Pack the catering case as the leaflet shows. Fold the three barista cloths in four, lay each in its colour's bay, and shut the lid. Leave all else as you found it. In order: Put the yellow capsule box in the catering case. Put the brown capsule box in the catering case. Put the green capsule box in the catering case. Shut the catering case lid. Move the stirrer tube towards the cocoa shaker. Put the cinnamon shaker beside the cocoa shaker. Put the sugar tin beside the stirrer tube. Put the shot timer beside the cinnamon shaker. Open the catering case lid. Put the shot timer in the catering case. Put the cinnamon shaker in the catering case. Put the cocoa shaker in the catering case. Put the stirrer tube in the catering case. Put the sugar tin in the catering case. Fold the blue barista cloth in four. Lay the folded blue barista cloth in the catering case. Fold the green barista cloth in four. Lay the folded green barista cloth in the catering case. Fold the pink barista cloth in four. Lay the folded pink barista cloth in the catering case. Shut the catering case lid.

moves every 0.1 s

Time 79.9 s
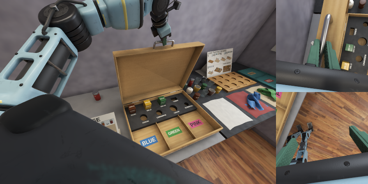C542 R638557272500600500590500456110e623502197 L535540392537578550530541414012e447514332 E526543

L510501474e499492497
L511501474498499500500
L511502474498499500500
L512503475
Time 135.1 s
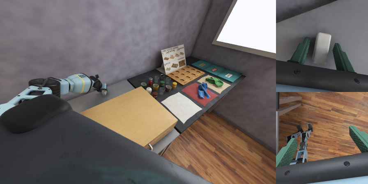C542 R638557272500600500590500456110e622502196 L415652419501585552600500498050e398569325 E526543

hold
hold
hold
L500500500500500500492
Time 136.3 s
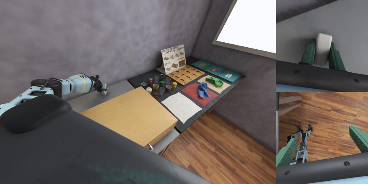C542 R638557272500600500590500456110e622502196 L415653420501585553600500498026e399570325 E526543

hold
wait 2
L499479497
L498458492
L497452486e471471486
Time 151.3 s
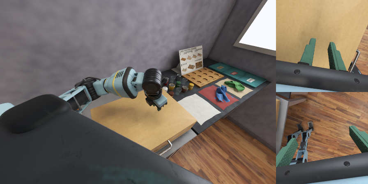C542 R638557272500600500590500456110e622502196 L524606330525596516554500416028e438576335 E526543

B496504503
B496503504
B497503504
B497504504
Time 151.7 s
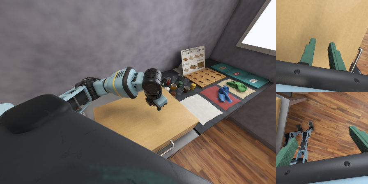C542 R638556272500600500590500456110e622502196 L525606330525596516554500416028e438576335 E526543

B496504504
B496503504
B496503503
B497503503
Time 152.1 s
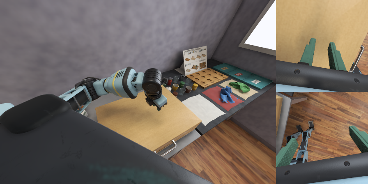C542 R638556272500600500590500456110e622502196 L525606330525596516554500416028e439576335 E526543

B497503503
B497503503
B497503503
B497503503
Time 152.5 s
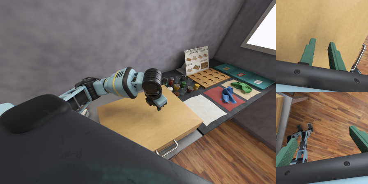C542 R638557272500600500590500456110e622502196 L525606330525596516554500416028e438576335 E526543

B497502502
B498502502
B498502502
B498502502
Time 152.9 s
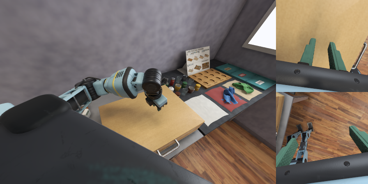C542 R638557272500600500590500456110e622502196 L525606330525596516554500416028e438576335 E526543

hold
B499501501
hold
B499501501
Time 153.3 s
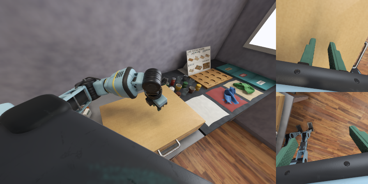C542 R638557272500600500590500456110e622502196 L525606330525596516554500416028e438576335 E526543

hold
hold
B497502503
B491509509
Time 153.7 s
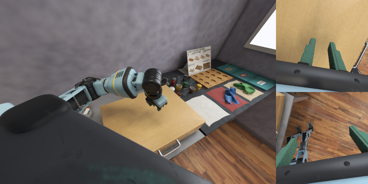C543 R638557272500600500590500456110e622502196 L524606330525596516554500416028e438576335 E526543

B482517518
B474523525
B470527528
B470527527
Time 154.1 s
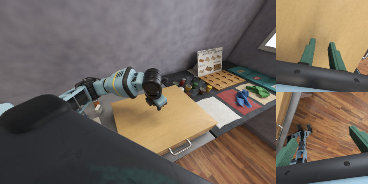C542 R638556272500600500590500456110e623502196 L525606330525596516554500416028e439576335 E526543

B475522524
B483515517
B493507507
hold
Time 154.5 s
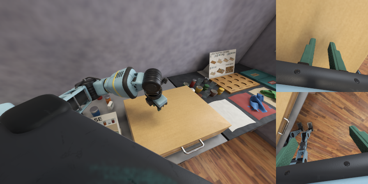C542 R638556272500600500590500456110e623502197 L525605331525595516554500416028e439576335 E526543

hold
hold
hold
hold
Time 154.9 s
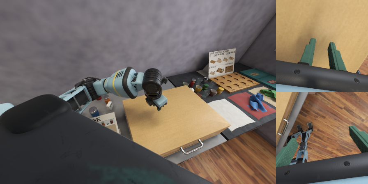C543 R638557272500600500590500456110e622502196 L524606330525596516554500416028e438576335 E526543

hold
hold
hold
Le497488504
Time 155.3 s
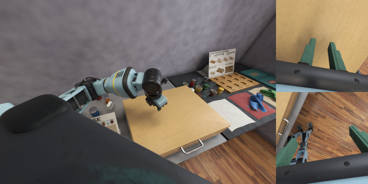C542 R638557272500600500590500456110e622502196 L524606330525596516554500416028e438576335 E526543

Le495475507
L500499500e495470508
Le496469507
Le496469506
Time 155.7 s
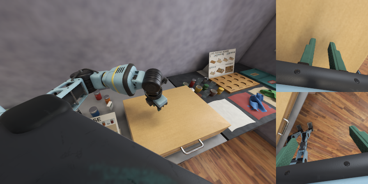C542 R638557272500600500590500456110e622502196 L525606330525596516554500416028e436564338 E526543

Le498469504
Le499469503
Le500469502
Le501469500
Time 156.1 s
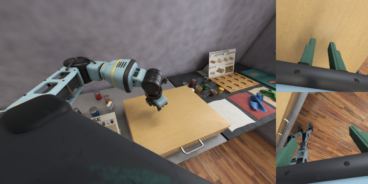C542 R638557272500600500590500456110e622502196 L525606330525596516554500416028e436550339 E526543

Le502469499
Le502476499
hold
hold
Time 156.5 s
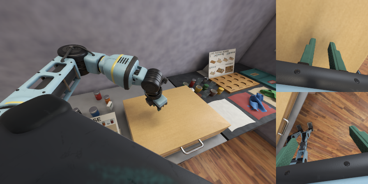C542 R638557272500600500590500456110e622502196 L525606330525596516554500416028e437541339 E526543

L502500498
L511502484502502501500
L522504470503504501500
L528505463504505502500
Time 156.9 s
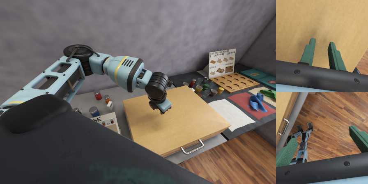C543 R638556272500600500590500456110e623502196 L528606326524595517553502415028e444541339 E526543

L529505462504505502500e547497494
L529505463504505501500e547497491
L528504464504506501500e546499488
L527505464504505501500e546501485
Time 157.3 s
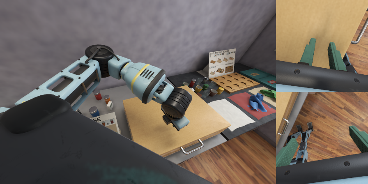C542 R638557272500600500590500456110e622502196 L542609307523595522545509411028e465540335 E526543

L528505463504505501500
L529504462504505502500
L529503463504505502500
L529505465504506501500
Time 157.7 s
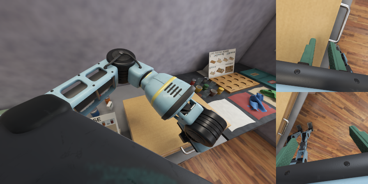C542 R638557272500600500590500456110e622502196 L553610293523594525538515409028e485542326 E526543

L527508469504505501500
L522516479503503501500e527507478
L518525490501502500500e518512484
L515534502e510519491
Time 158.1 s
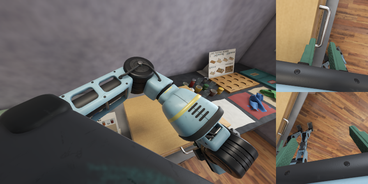C542 R638557272500600500590500456110e622502197 L565618282523593529532521408028e498545316 E526543

L513538510500501500500
L508525509
L502508503
hold
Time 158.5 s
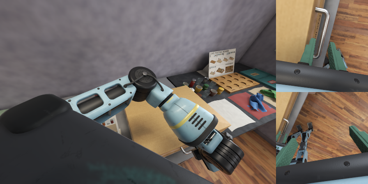C543 R638557272500600500590500456110e622502196 L568628284523593529532521407028e499552314 E526543

hold
hold
L501502501
L501505501
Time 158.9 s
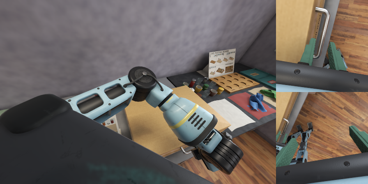C542 R638557272500600500590500456110e622502196 L568628284523593529532521407028e499552315 E526543

L501506501
L501506501
L501506500
L501506501
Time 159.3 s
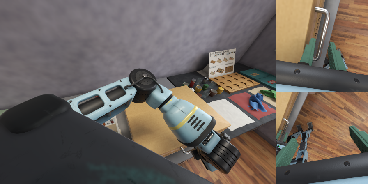C542 R638557272500600500590500456110e622502196 L569631285523593529532521407028e500554314 E526543

L501505501
L501505501
L502506501
L502506502
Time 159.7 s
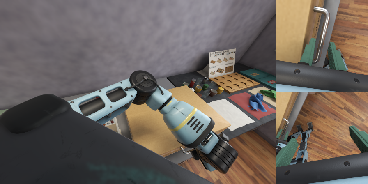C542 R638557272500600500590500456110e622502196 L569633285523593529532521407028e500556314 E526543

L501506501
L501506501
L501506501
L501506501
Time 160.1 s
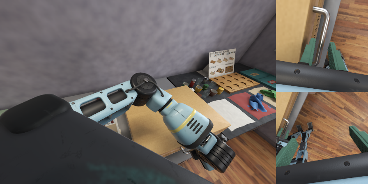C542 R638557272500600500590500456110e622502196 L570636286523593529532521407028e500557313 E526543

L501505501
L502505501
L502506501
L501506501500500500503
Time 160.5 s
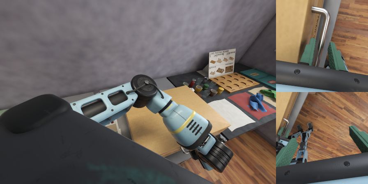C542 R638557272500600500590500456110e622502196 L571639286523593529532521407028e500559313 E526543

L501505502
L501504502500500500496
hold
L500501500
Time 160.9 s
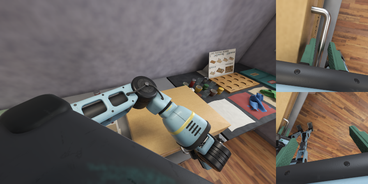C542 R638557272500600500590500456110e622502196 L571641287523593529532521407027e500560312 E526543

hold
hold
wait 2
L500500500500500500473
hold
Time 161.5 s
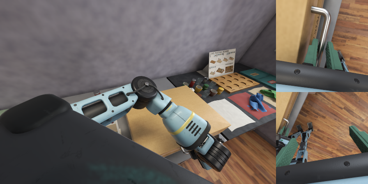C542 R638557272500600500590500456110e622502196 L571641287523593529532521408013e500560312 E526543

hold
hold
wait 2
L502488496500501500500e501490501
L502476496e501482503
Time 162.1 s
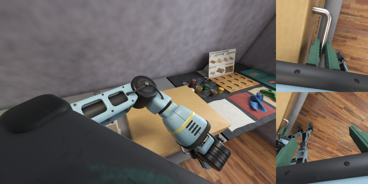C543 R638557272500600500590500456110e622502196 L571639287522593529531521407012e500559312 E526543

L501468497500502499500e498479505
L501467499
L501467500501502498500
L501468501502502498500
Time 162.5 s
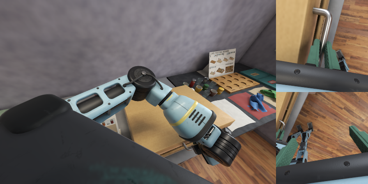C543 R638556272500600500590500456110e622502196 L570627289523593529531522407012e498551315 E526543

L501469501
L500469502501502498500
L500469503502502497500
L500468504e493478504
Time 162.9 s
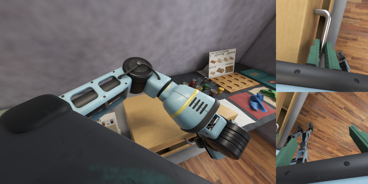C543 R638556272500600500590500456110e622502196 L570616291524592531531523408012e496544317 E526543

L499469505501502498500
L499469505502502498500
L498470506502502498500
L498470507502502498500
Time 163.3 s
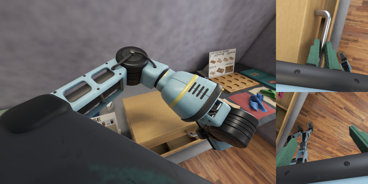C543 R638557272500600500590500456110e622502196 L568604296525591533531525408012e492537320 E526543

L498471508502502498500
L497471509502502498500
L497471510502502498500
L497472512
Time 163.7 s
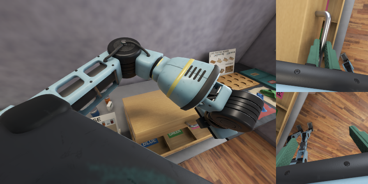C543 R638557272500600500590500456110e622502196 L567594300526590534531526408012e487531322 E526543

L497472513502502498500e487483504
L497472515
L496470515502502498500
L496471516503502498500
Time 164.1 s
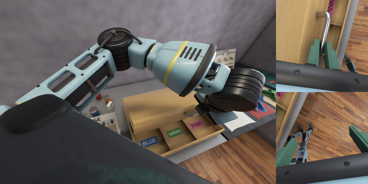C542 R638557272500600500590500456110e622502196 L564582308527589535530527409012e482526324 E526543

L496473516
L496474517502502497500
L495475518502502497500
L494475518503502498500
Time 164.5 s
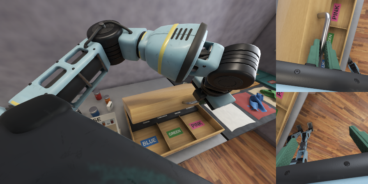C542 R638557272500600500590500456110e622502196 L562574314529588537530528409012e475522327 E526543

L493476519
L493478520502501498500e484490503
L494479520502501498500e485491503
L494480521503501498500e487494503
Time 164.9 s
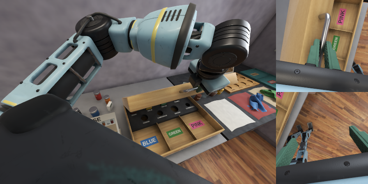C542 R638557272500600500590500456110e622502196 L559564324531587539530530409012e469518328 E526543

L494481521e486495503
L493481522502501499500e486494502
L493482522502501499500e486496503
L492484523503501499500e487497503
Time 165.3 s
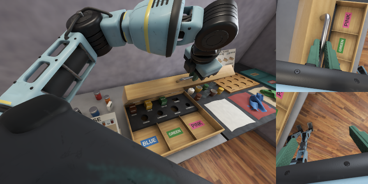C542 R638557272500600500590500456110e622502196 L556557333532586540530531410012e464517329 E526543

L492485524503501499500e486498503
L492487523502501499500e487498503
L495493514e492499502
L498498505
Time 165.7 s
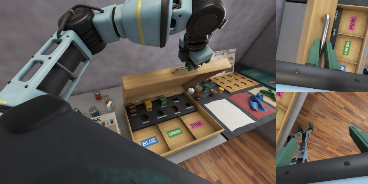C542 R638557272500600500590500456110e622502196 L553551342534584542529532410012e459516330 E526543

hold
hold
L495497513502500500500
L492493525503500500500
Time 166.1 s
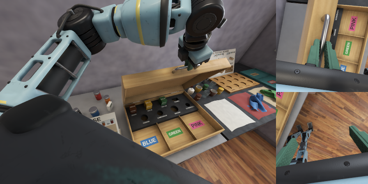C542 R638557272500600500590500456110e622502197 L552550344534584542529533410012e458516331 E526543

L490493530503500500500
L491494530
L491495529502500500500
L491496528502500500500
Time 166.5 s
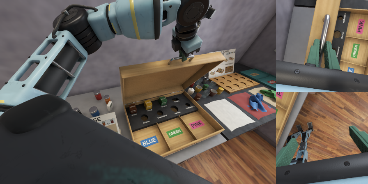C542 R638557272500600500590500456110e622502197 L549545356535582545529536411012e454516332 E526543

L491497528502500500500
L491497528501500500500
L491498528501500500500e494501501
L491498528502500500500e495501501
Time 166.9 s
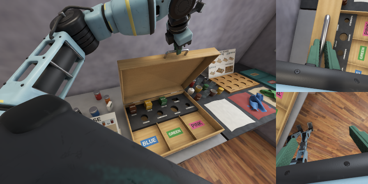C542 R638557272500600500590500456110e622502197 L545542367537581546529537412012e451517333 E526543

L492501528502500500500e495503502
L492501528
L491502528501500500500
L491503528502500500500
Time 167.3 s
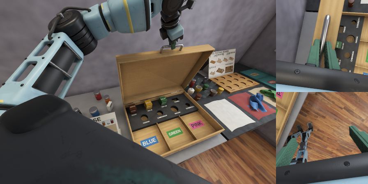C542 R638557272500600500590500456110e622502197 L542539378538580547529539412012e449518333 E526543

L491504528502500500500
L491504527501500500500
L491505528
L492505528501500500500
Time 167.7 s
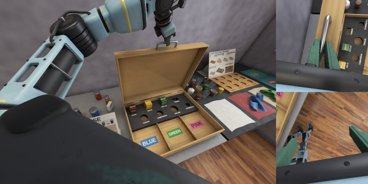C542 R638557272500600500590500456110e622502196 L538539390539578549528540413012e449520334 E526543

L492506527
L492507526501500499500
L493508525501500499500
L493509525501500500500
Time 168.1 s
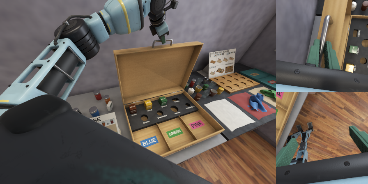C542 R638556272500600500590500456110e622502196 L535539399540577550528542413012e450523335 E526543

L493510525501499500500
L493510526501499500500
L493510526501499500500
L494510523
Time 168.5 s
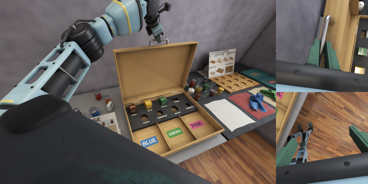C542 R638557272500600500590500456110e622502196 L531541411541575551528543414012e454525335 E526543

L496508514500499499500
L500505505
L501504500500499500500
hold
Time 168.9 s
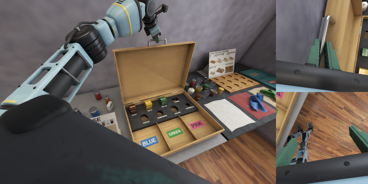C542 R638556272500600500590500456110e622502196 L529543416542575552528544414012e456526335 E526543

hold
hold
L501505500499499500500
L501506501498499500500
L501507502
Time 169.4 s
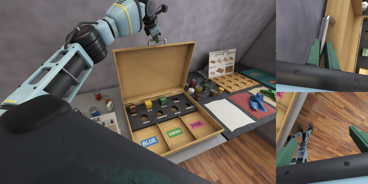C542 R638556272500600500590500456110e622502196 L529543416542575552528544414012e456526335 E526543

L500507503
L500507504
L500507504
L500507504
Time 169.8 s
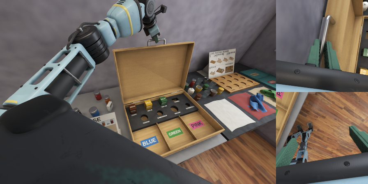C542 R638557272500600500590500456110e622502196 L528543418542575551528543414012e458526334 E526543

L500507504
L500507504500499500500
L500507504
L500507504
